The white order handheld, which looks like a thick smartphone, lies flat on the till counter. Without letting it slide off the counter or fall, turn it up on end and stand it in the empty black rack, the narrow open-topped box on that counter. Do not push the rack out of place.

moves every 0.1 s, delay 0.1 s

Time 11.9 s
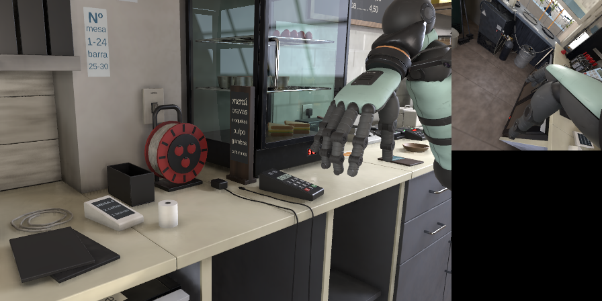C512 R552532390500600500423500436096t515488623i526605624m505606625r484606622l460602603e614546432

hold
B500496500
B500487500
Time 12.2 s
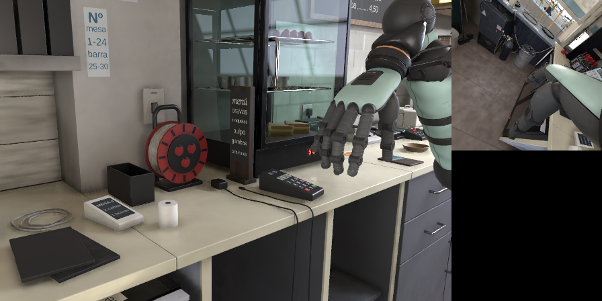C512 R552532390500600500423500436096t515488623i526605624m505606625r484606622l460602603e614546432

B500475500
B501463500
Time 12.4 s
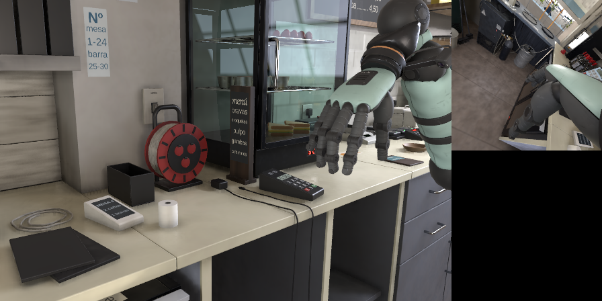C512 R548532394500600500423500436096t515488623i526605624m505606625r484606622l460602603e611546436

B501452500
B501445500
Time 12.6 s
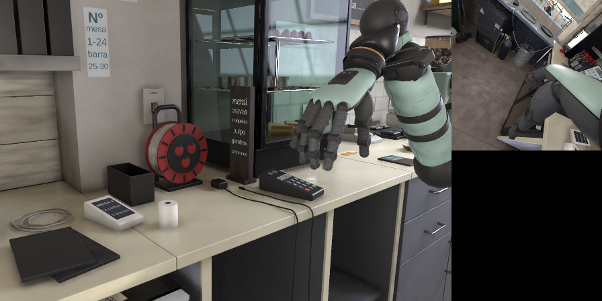C512 R543532399500600500423500436096t515488623i526605624m505606625r484606622l460602603e608546440

B500440499
B500438499
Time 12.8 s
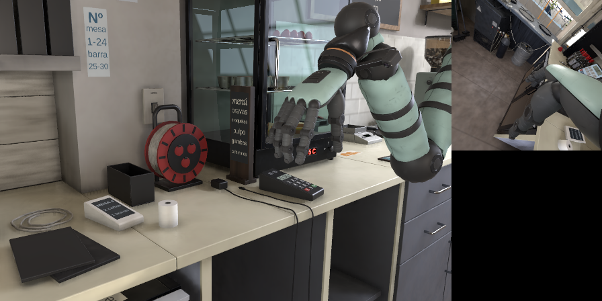C512 R532532412500600500423500436096t515488623i526605624m505606625r484606622l460602603e595546454

B501440500
B501444500
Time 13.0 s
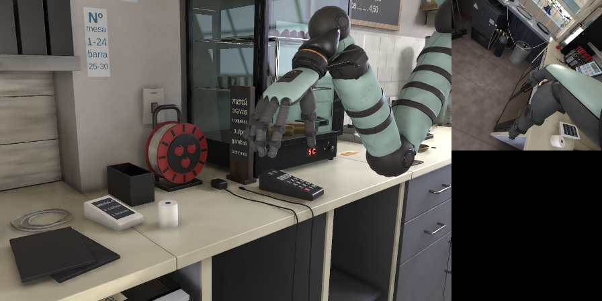C512 R523532423500600500423500436096t515488623i526605624m505606625r484606622l460602603e586546465

B501449500
B500457500
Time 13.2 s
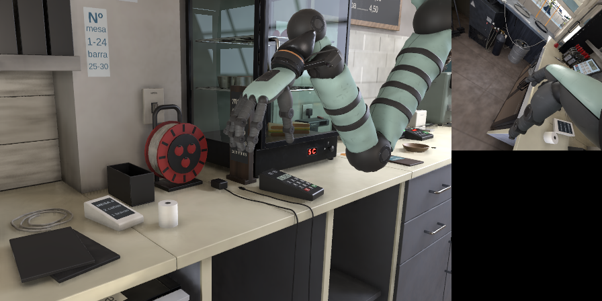C512 R516532432500600500423500436096t515488623i526605624m505606625r484606622l460602603e579546474

B500468500
B500481500
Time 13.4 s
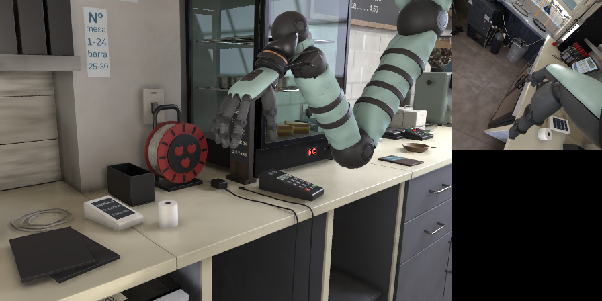C512 R511532438500600500423500436096t515488623i526605624m505606625r484606622l460602603e574546480

B500493500
hold
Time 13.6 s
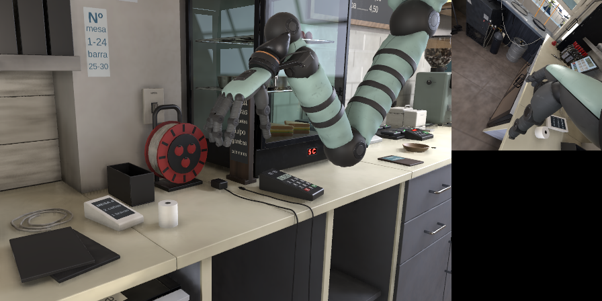C512 R509532439500600500423500436096t515488623i526605624m505606625r484606622l460602603e572546481

hold
hold
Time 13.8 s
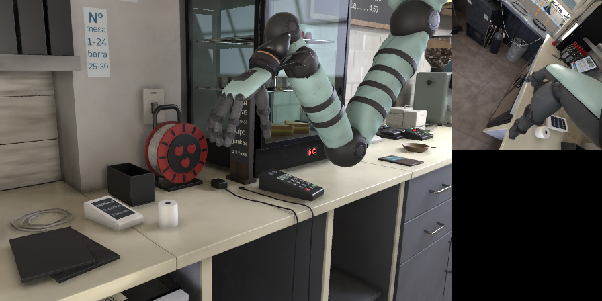C512 R510532439500600500423500436096t515488623i526605624m505606625r484606622l460602603e572546481

hold
R491503503501500503500
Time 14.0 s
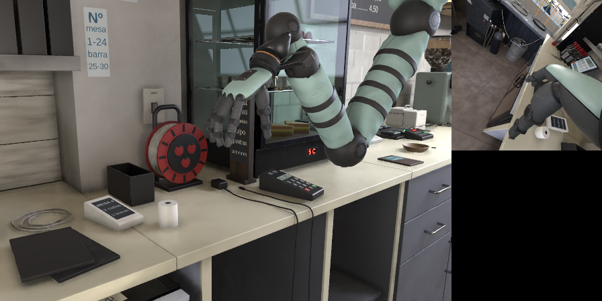C512 R510532439500600500423500436096t515488623i526605624m505606625r484606622l460602603e573546481

R480506506502500506500
R469508510504499509500
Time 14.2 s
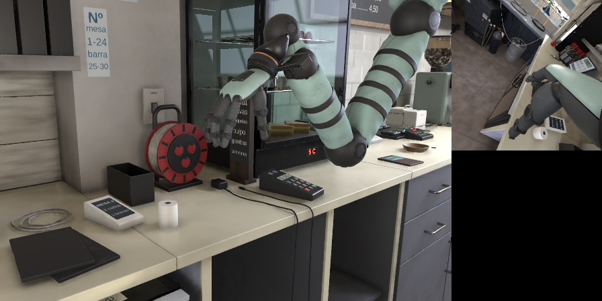C512 R507533440497600501423498436096t515488623i526605624m505606625r484606622l460602603e573546481

R461509512505499511500
R456511515506499513500
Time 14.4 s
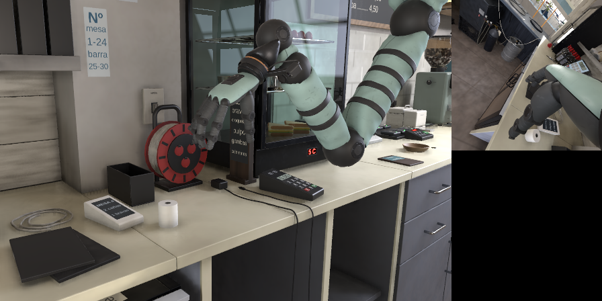C512 R499535442490599505424495435096t515488623i526605624m505606625r484606622l460602603e572547483

R453513517507498514500
R452514519508498514500
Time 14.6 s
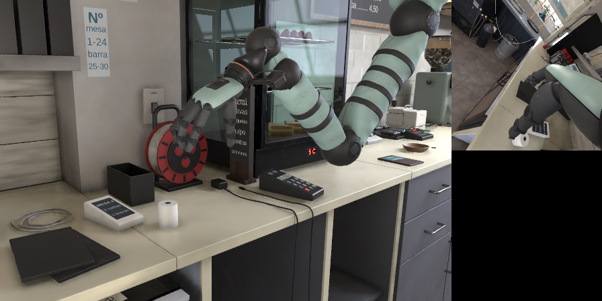C512 R486539447477597511426490433096t515488623i526605624m505606625r484606622l460602603e570546486

R453514521508498513500
R454516522508497513500
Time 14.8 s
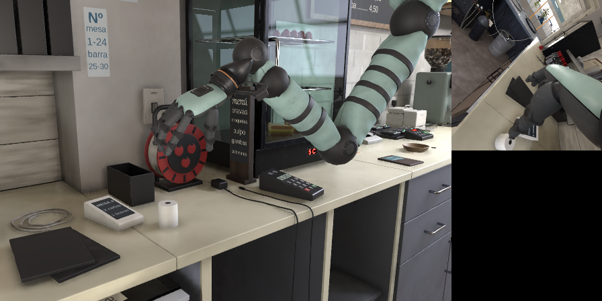C512 R475542452468593516428488432096t515488623i526605624m505606625r484606622l460602603e569546488

R454517522509497512500
R455519524510497511500
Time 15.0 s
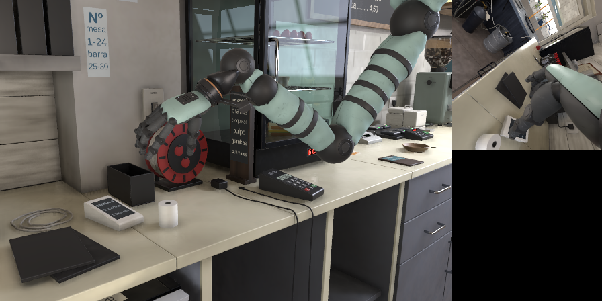C512 R467544455462590520430486430096t515488623i526605624m505606625r484606622l460602603e568546490

R456521525510498511500
R459525527510498510500
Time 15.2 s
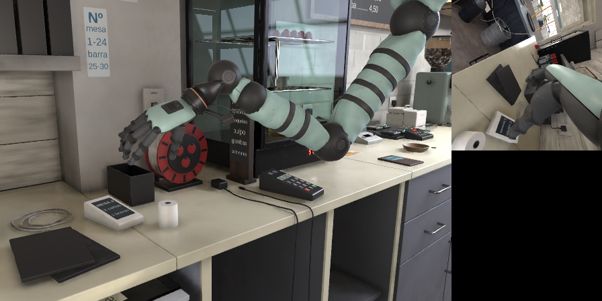C512 R456548461455585526433487427096t515488623i526605624m505606625r484606622l460602603e566545491

R462528525510497507500
R467530524510497505500
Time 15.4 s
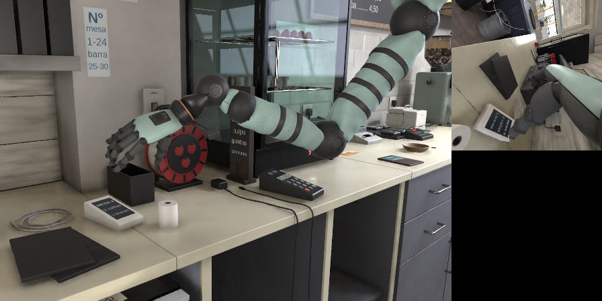C512 R447554467449580532435488425096t515488623i526605624m505606625r484606622l460602603e564544493

R473530522509498503500
R481530518507498501500
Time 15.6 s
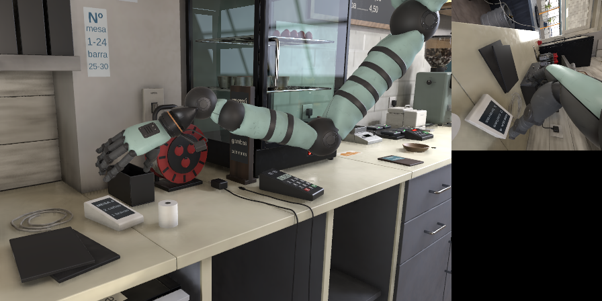C512 R440561472446576537436492423096t515488623i526605624m505606625r484606622l460602603e561542495

R485527515505498499500
R491523511503499498500
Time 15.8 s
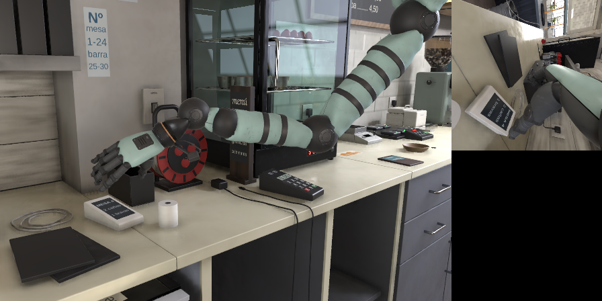C512 R436567476446574540437496422096t515488623i526605624m505606625r484606622l460602603e559541496

R495517507502500498500
R498510503
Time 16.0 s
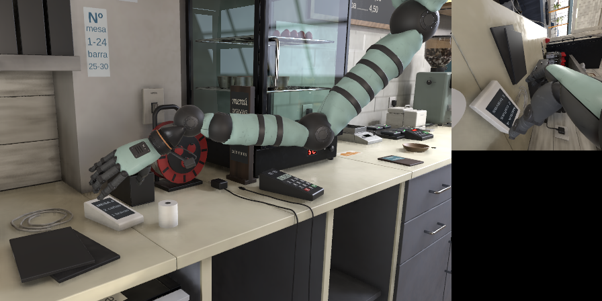C512 R435572479447574541438499422096t515488623i526605624m505606625r484606622l460602603e558539497

R499503501
hold
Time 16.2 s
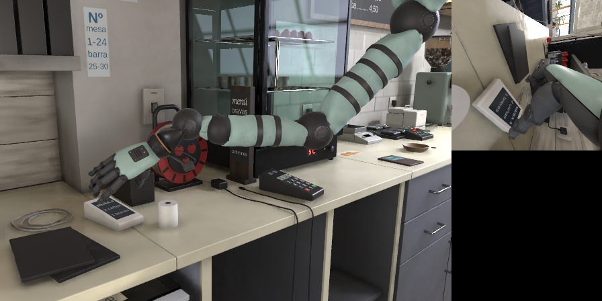C512 R434574479448574541438500422096t515488623i526605624m505606625r484606622l460602603e557539497

hold
R499508502t500503501i500497501m500497500r500497500l501498501
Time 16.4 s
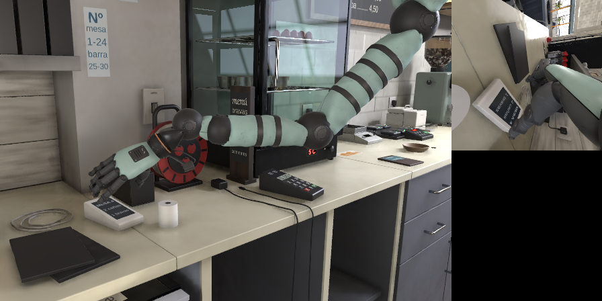C512 R434573479448574541438500422096t515488623i526605624m505606625r484606622l460602603e557539497

R498518505501499500500t500505502m500498500r500496500
R497524508t500520504i499490503m500494501
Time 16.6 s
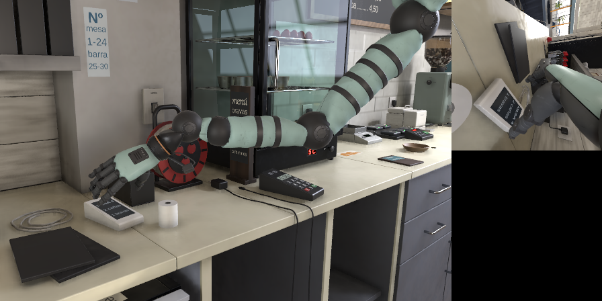C512 R434576480448574542438500422096t515489623i526604625m505605625r484604622l461601604e557539497

R495525508t500501500i500499500m500498500
R494523507
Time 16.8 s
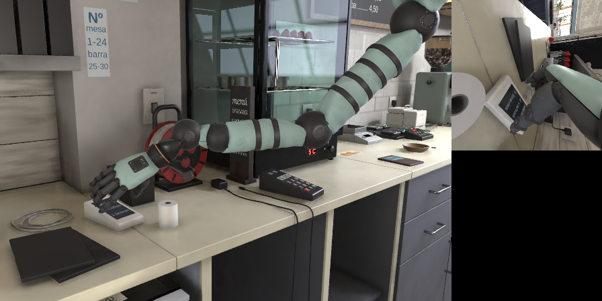C512 R433583482447574542438500421085t515500626i525598627m505602626r484602622l461600604e556538499

R494520507t500491498
R494516506
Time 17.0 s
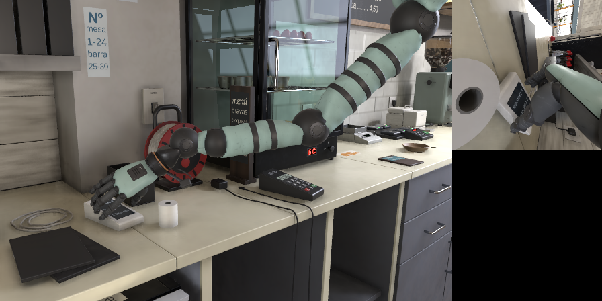C512 R432587483447574542438500421091t515494624i525598627m505602625r484602622l461600604e555537499

R496512504
R497505502
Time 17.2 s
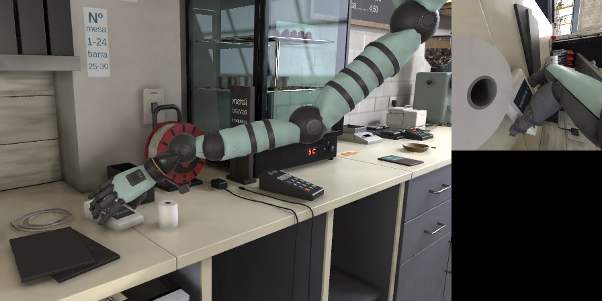C512 R430590485447574542438500421094t515491624i525598627m505602625r484602622l461600604e552535500

R500502501
Ri501505498
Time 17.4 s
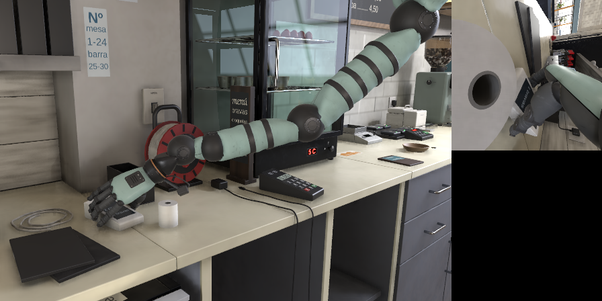C512 R430591485447574542438500421094t515491624i525598627m505602625r484602622l461600604e552534500

Ri501506498
Ri501506497
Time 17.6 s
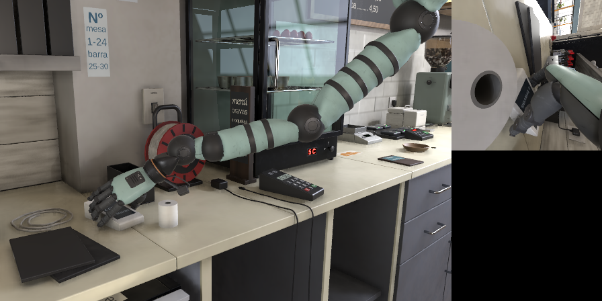C512 R430591485447574542438500421094t515491624i525599626m505602625r484602622l461600604e552534500

hold
Rt500505500i500501499m500497500r500497500
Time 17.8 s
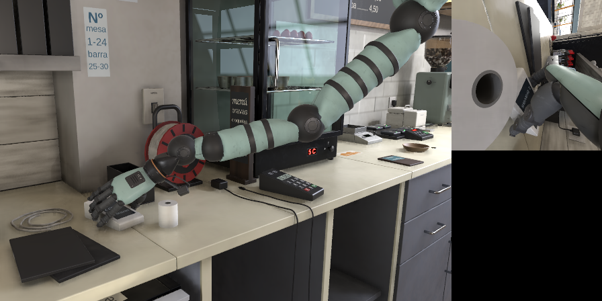C512 R430591485447574542438500421095t515491624i525600626m505602625r484602622l461600604e552534500

Rt500508500i500497499m500493500r501493500l501497501
Rt500510500i499494499m500490500r501490500l501495503
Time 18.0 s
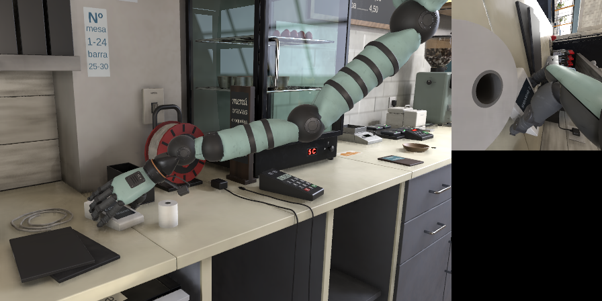C512 R430591485447574542438500421088t515496624i525599626m505599625r485599622l461599605e552534500

Ri500505499m500489500r501489500l501494503
Rt500505500m500495500r500495500l501494503
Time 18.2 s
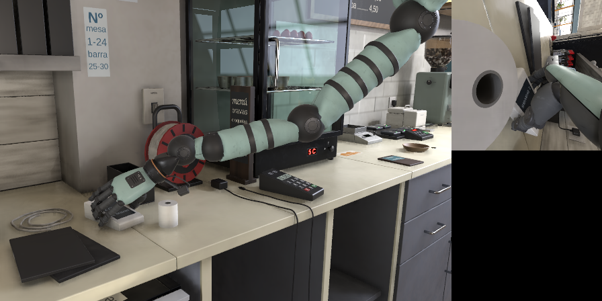C512 R430591485447574542438500421079t515500624i525595626m505594625r485594622l461596606e552534500

Rt500504500m500496500r500496500l501494502
Rt500514500i499489501m500498500r500499500
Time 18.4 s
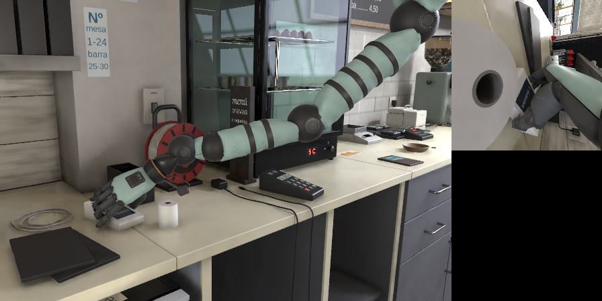C512 R430591485447574542438500421080t515502624i526603625m505591625r485590622l462593608e552534500

Rt501531497i499480502m500493499
Rt503546491i498473501m500487499r500501500
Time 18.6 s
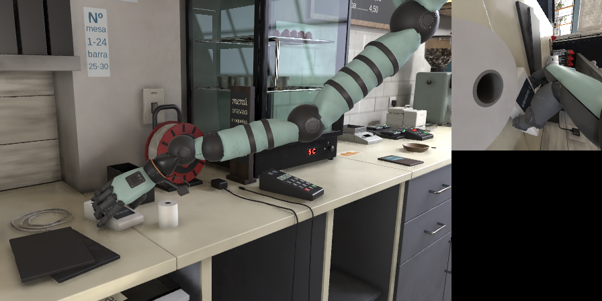C512 R430591485447574542438500421071t515507624i525593627m505592625r485589622l463590608e552534500

Rt503544490i499480500m500483498r500499500
Rt504544489i499479499m500481497r500496500l500499501
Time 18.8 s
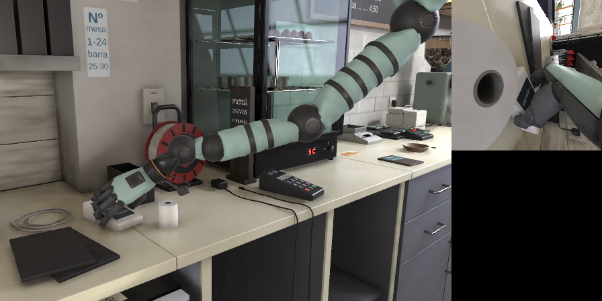C512 R430591485447574542438500421069t514508624i525592627m505592625r485590622l463590608e552534500

Rt504541491i499481500m500481498r500494500l501497501
Rt503534494i499485500m500486499r500495500
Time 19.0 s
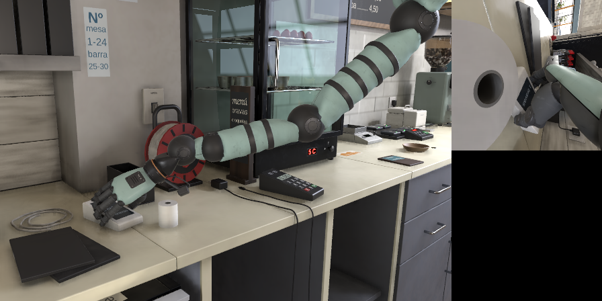C512 R430591485447574542438500421069t514509625i525592626m505592625r485589622l463590609e552534500

Rt503525497i499490501m500489500r500498500
Rt502516499i500494501m500492500
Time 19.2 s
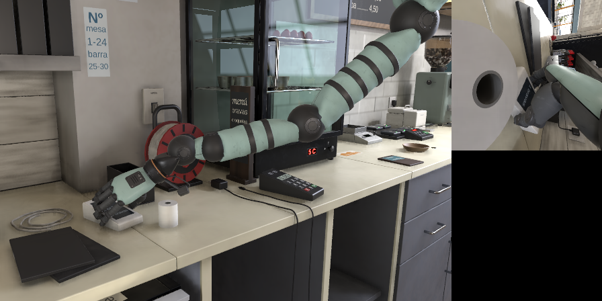C512 R430591485447574542438500421069t514508625i525592626m505592625r486587621l464587609e552534500

R499500498499504499500t502509500i500498500m500493500
R497499494499511499500t501506500i500499500m500494500
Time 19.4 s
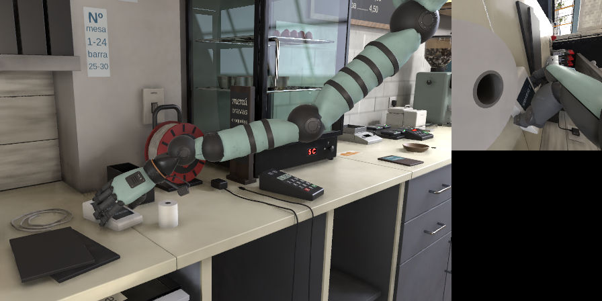C512 R430591485448574542438500422070t515508625i525593626m505593625r486588621l464586609e552534500

R497498492499514500500t502509500i500498500m500490499
R497498492500513500500t502520499i500492501m500487499
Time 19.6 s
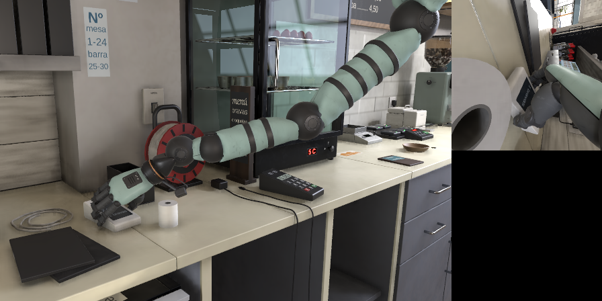C512 R430591483452575546430500428071t515507625i525593626m505593626r486587621l464586609e551532497

R498498496500509500500t502536494i499484501m500483498
R498498497t503545489i499479500m500481498
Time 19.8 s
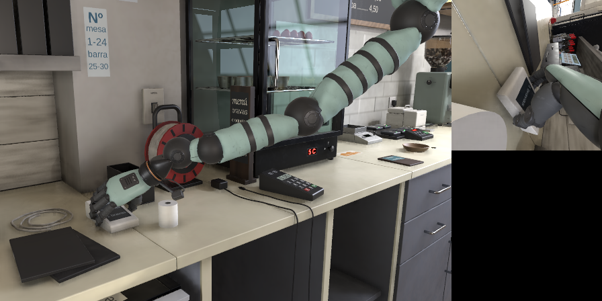C512 R429590482457575550424500435070t516507625i525593626m505592625r486587621l464586609e549529492

Ri499479500m500481497
Rt503542490i499480500r500499500
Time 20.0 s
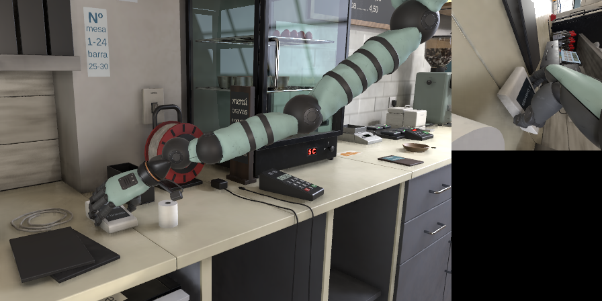C512 R429590482457575551423500436069t515509625i525592626m505592626r486587621l464586609e548528491

Rt503538492i499482500m500482497
R500499500t501520498i500491500m500490499r500499500
